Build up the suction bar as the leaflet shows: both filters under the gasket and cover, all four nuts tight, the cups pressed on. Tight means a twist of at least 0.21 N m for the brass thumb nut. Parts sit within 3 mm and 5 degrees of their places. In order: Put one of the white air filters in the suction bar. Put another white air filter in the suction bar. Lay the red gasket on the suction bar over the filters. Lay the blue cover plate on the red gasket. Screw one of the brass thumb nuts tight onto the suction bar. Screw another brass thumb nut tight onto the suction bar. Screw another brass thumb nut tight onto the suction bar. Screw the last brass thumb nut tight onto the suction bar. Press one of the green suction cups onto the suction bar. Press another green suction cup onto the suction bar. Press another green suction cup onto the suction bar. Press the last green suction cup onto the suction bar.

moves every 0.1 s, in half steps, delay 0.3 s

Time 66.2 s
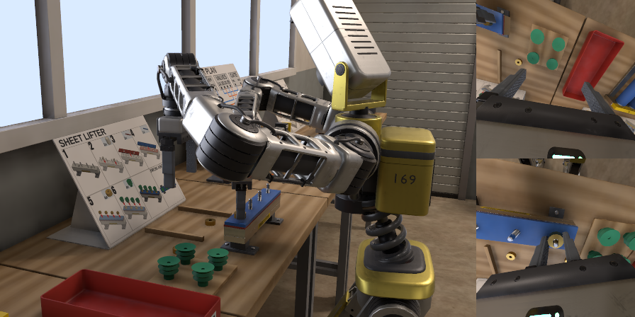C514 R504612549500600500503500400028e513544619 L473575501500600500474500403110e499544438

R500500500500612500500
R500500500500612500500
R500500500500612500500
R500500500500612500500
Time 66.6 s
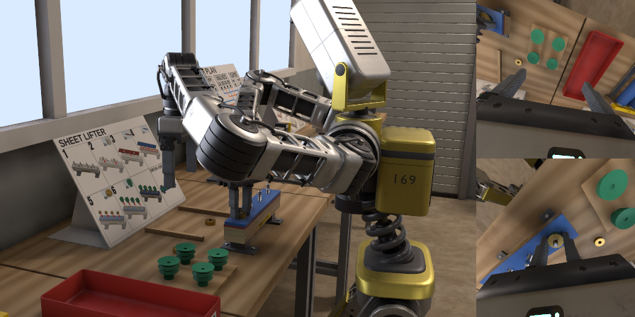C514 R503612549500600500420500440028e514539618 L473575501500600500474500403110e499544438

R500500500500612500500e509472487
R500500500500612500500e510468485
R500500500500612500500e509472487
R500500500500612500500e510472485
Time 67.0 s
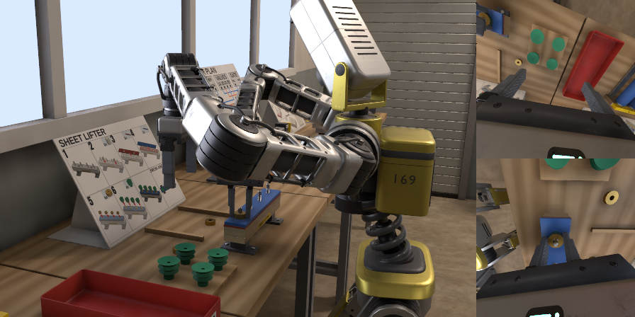C514 R503612549500600500402500522028e516535617 L473575501500600500474500403110e499544438

R500500500500612500500
R500500500500612500500
R502500501500610500500
R503500499500610500500
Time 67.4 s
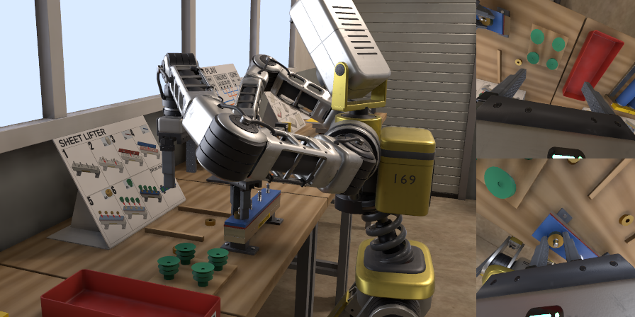C514 R503612549500600500452500588028e518529614 L473575501500600500474500403110e499544438

R503500499500612500500e518466473
R503500499500612500500e520464470
R503500499501612498500e520466470
R503500499500604500500
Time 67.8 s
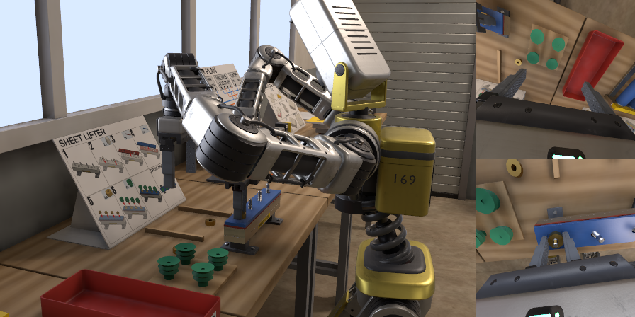C514 R503612549500600500525500597028e520523610 L473575501500600500474500403110e499544438

R501500498500564500500
R501500498500522500500
hold
hold
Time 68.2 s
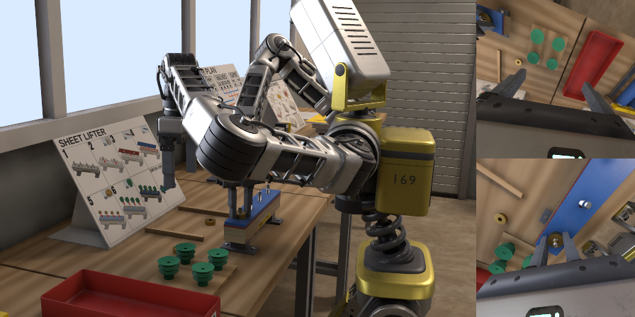C514 R503612549500600500593500537028e525515603 L473575501500600500474500403110e499544438

R501500498498498499515
hold
hold
hold
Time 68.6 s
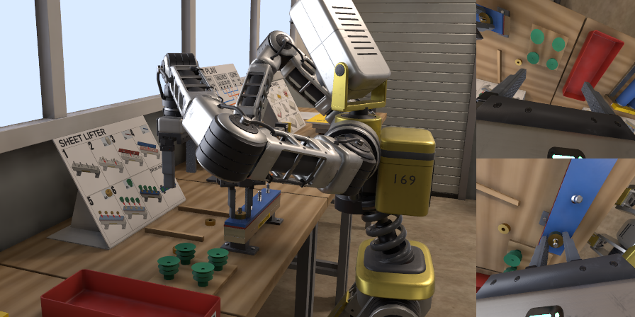C514 R503612549500600500596500527028e526514602 L473575501500600500474500403110e499544438

R500500500500492500500
R500500500500452500500
R500500500500408500500
R497500501502390501500
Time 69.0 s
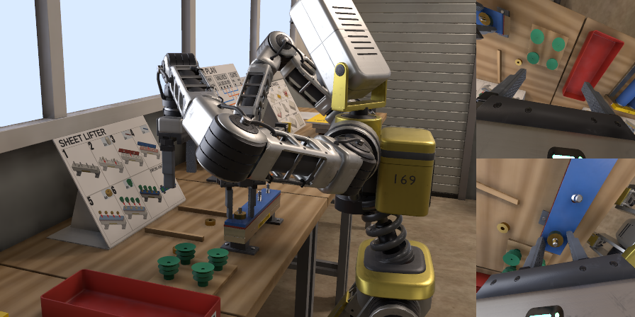C514 R504612549500600500596500528043e525514603 L473575501500600500474500403110e499544438

R498500499502388501500
R500500500500386500500
R500502500500386500500
R500502500500386500500
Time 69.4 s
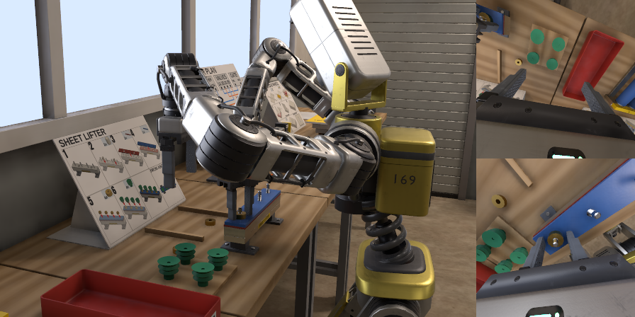C514 R503612549500600500565500576043e522519607 L473575501500600500474500403110e499544438

R500500500500386500500
R500500500500388500500e490524515
R500500500500386500500e492522512
R500500500500386500500e492526512
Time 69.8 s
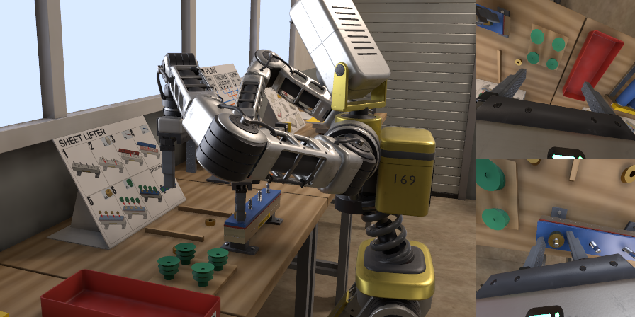C514 R503612549500600500483500599043e518527612 L473575501500600500474500403110e499544438

R500500500500386500500e492526512
R500500500500386500500e493524510
R500500500500386500500e493524510
R500500500500386500500e494524508
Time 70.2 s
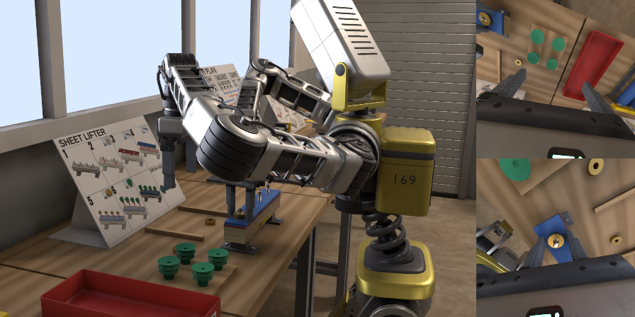C514 R503612549500600500414500551043e516533615 L473575501500600500474500403110e499544438

R500500500500388500500e495522506
R500500500500388500500e495522506
R500500500500386500500e496520504
R500500500500386500500e496518504
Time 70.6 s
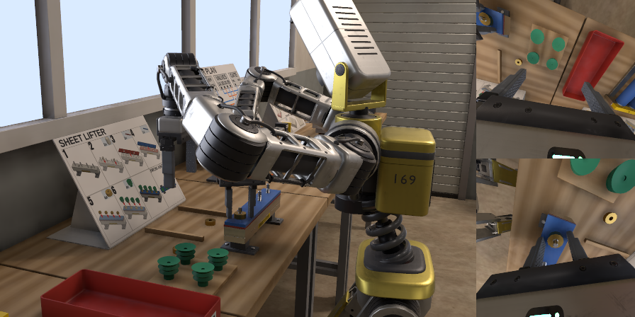C514 R503612549500600500403500477043e515538618 L473575501500600500474500403110e499544438

R500500500500386500500
R500500500500386500500
R500500500500386500500
R500500500502386501500
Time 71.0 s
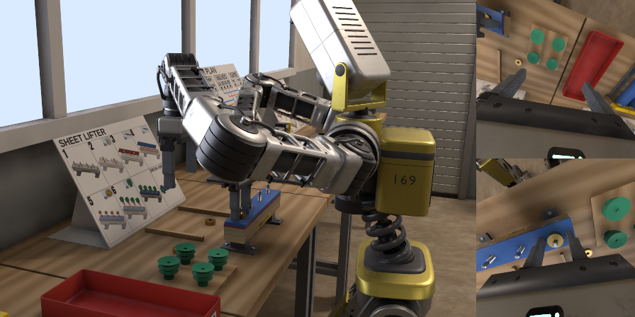C514 R503612549500600499465499406043e514543619 L473575501500600500474500403110e499544438

R500500500502394501473
R501500498500434500500e500502500
hold
hold
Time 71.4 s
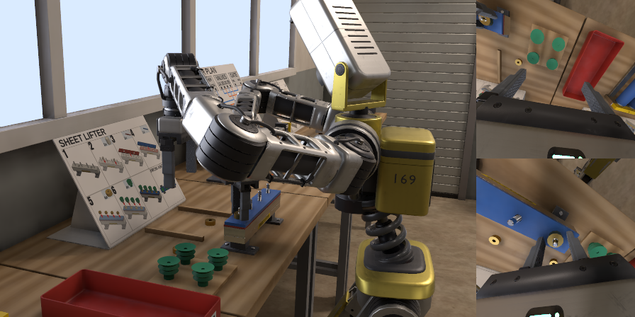C514 R503612549500600500549500413043e513547620 L473575501500600500474500403110e499544438

R501500498500500500500
hold
hold
R501500498500546500500
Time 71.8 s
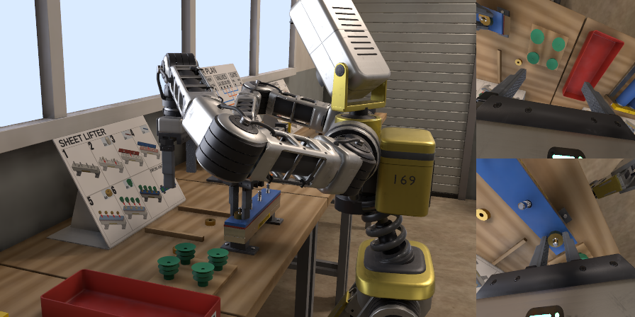C514 R503612549500600500572500431028e513548620 L473575501500600500474500403110e499544438

R501500498500590500500
R501500498500604500500
R501500498500606500500
R501500498500606500500e504480497
R501500498500606500500e504478496
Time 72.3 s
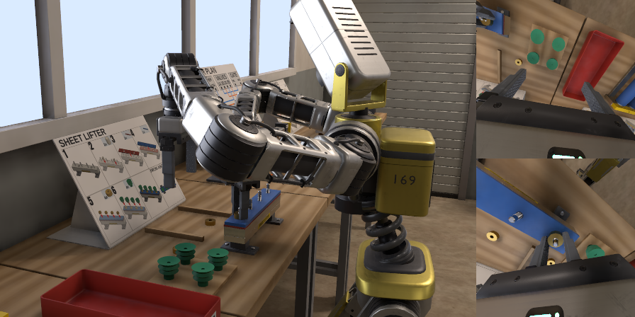C514 R503612549500600500545500411028e513547620 L473575501500600500474500403110e499544438

R501500498500606500500e504480496
R501500498500606500500e504482496
R501500498500606500500e504482496
R501500498500608500500e504480496
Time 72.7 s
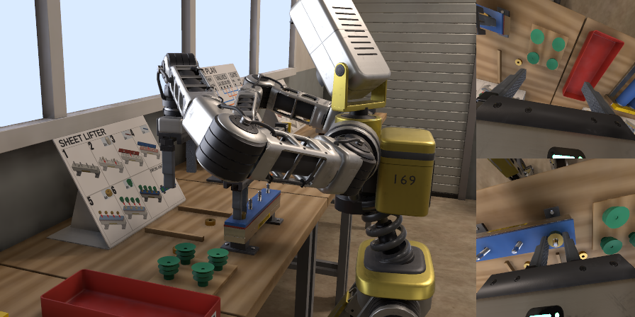C514 R503612549500600500467500406028e514543619 L473575501500600500474500403110e499544438

R501502498500608500500e504480493
R501502498500606500500e505480494
R502502496499604502500e506478492
R502502496499606502500e506478492
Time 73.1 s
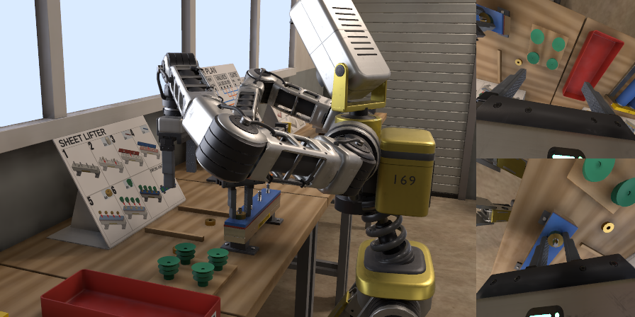C514 R503612549500600501405500469028e515539618 L473575501500600500474500403110e499544438

R502502496500606500500e507476490
R501502498500606500500e508476488
R501500498500606500500e508474488
R501500498500600500500e509474487
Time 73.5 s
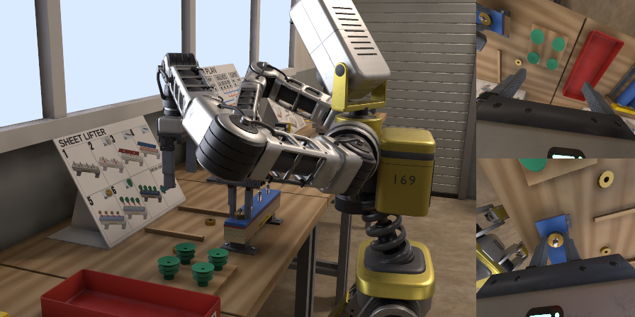C514 R503612549500600500412500547028e516534616 L473575501500600500474500403110e499544438

R499502497500576500500
R499502497500550500500
R499502497499538502500
R499502497499536502500
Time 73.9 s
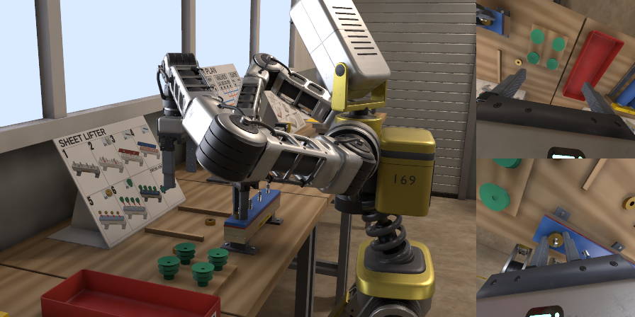C514 R504612549500600500469500595028e518529613 L473575501500600500474500403110e499544438

R499502497500536500500
R498502499500536500500
R498502499500538500500
R499502497500538500500
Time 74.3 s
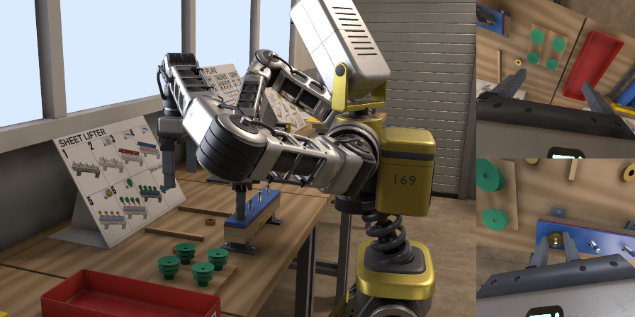C514 R504612549500600500495500600028e519526612 L473575501500600500474500403110e499544438

R499502497500538500500
R500500500500500500500
hold
hold
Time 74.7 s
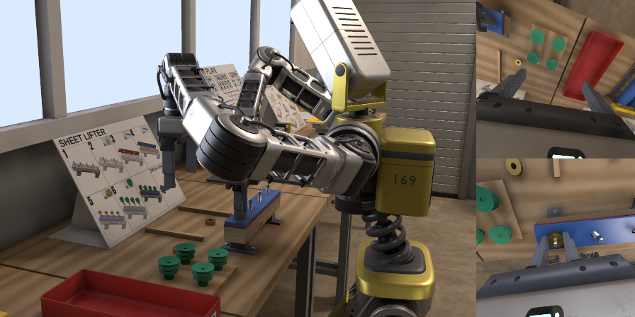C514 R504612549500600500527500596028e520524611 L473575501500600500474500403110e499544438

hold
hold
R500500500500504500500
R498500499500538500500
R498500499500578500500
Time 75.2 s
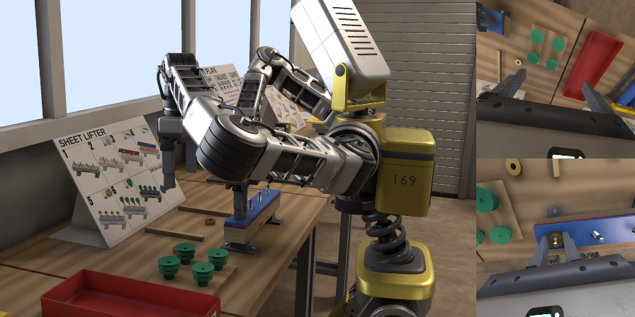C514 R504612549500600500524500597028e520524611 L473575501500600500474500403110e499544438

R500500500500596500500
R500500500500592500500
R500500500500556500500
R500500500500520500500
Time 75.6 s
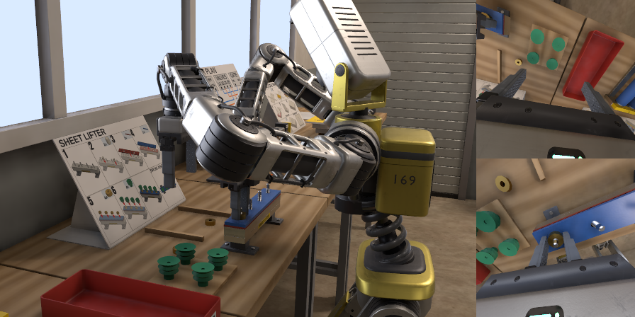C514 R503612549500600500550500586029e521522609 L473575501500600500474500403110e499544438

hold
hold
R499500502500502500515
hold
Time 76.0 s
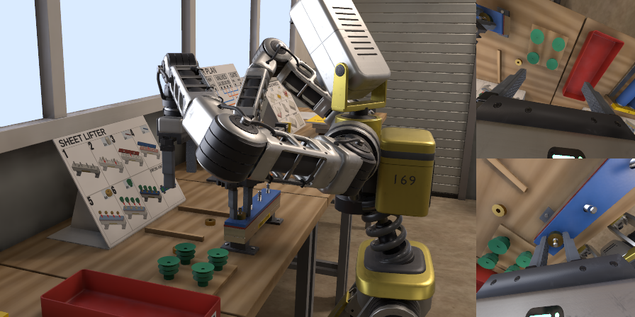C514 R503612549500600500582500558028e523519607 L473575501500600500474500403110e499544438

R500500500
hold
hold
hold
R498480508 L498514513500502500460
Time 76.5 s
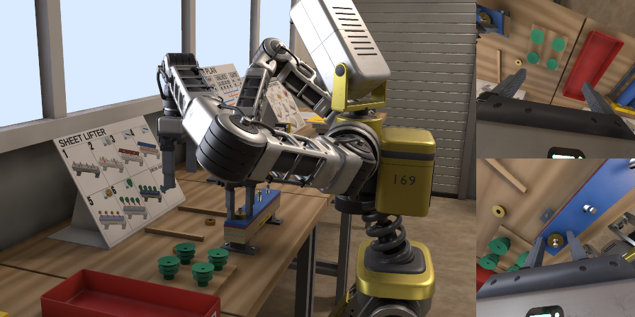C514 R503612549500600500582500557043e523519607 L473575501500600500474500403110e499544438

R496462522 L495530529500504500460
R493450555 L491552549500506500460
R492446588 L487572565500508500482
R489454611 L487584576500510500500
R487468621 L487588579500512500500
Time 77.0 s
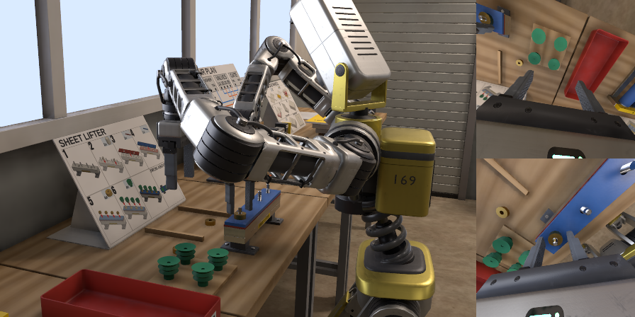C514 R503608551500600500582500557043e525517610 L472578504500600500473500404070e497545440

R485474624 L488590581502514501500e460524563
R483478628e563516580 L490592582502514501500e462526568
R485482629503500499500 L489592580502514501500e465534570
R485486629e557540573 L486592573500512500500e471538571
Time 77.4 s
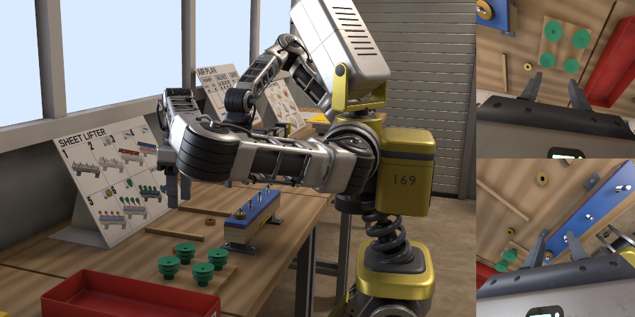C514 R501598574500600499582501557043e536516631 L470596520500600499465500406052e488550451

R485490629e554556572 L486580560500508500500
R487492630e549564563 L490564547501504503500
R488494626e543554548 L496544527
R488496617e536536531 L496528512502502501500
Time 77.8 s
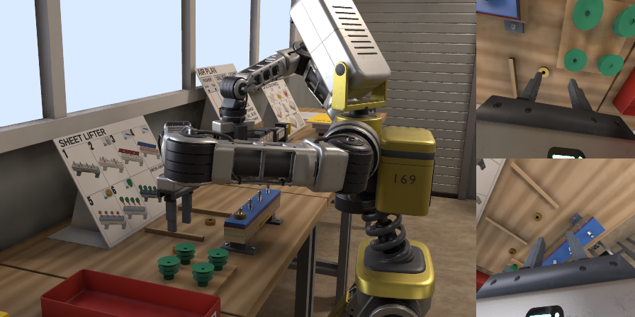C514 R498593602500600500582500557043e550522648 L468617537501600499456500410052e481557467

R488496590 L497512505
R490498560 L499504502
R494498530 L500500500
hold
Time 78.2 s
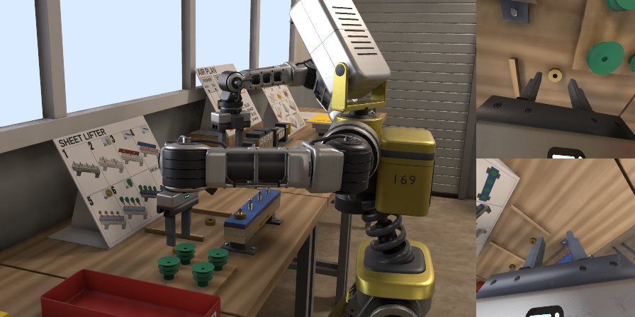C514 R496592626500600499582500557043e561534660 L466627544500600500454500411052e479562474

hold
hold
L500508500
L500516500
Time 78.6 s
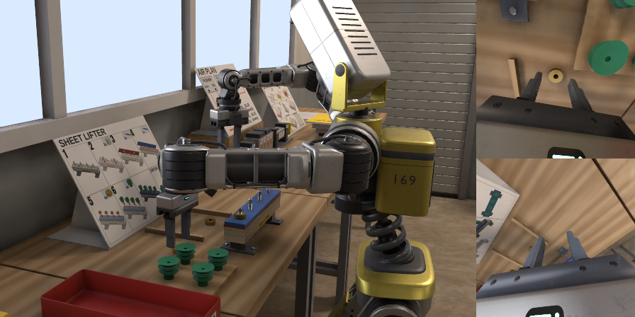C514 R494592637500600500582500557043e562535661 L466628544500600500454500411052e479562474

L500518500
L500516500
L500514500
L500510500
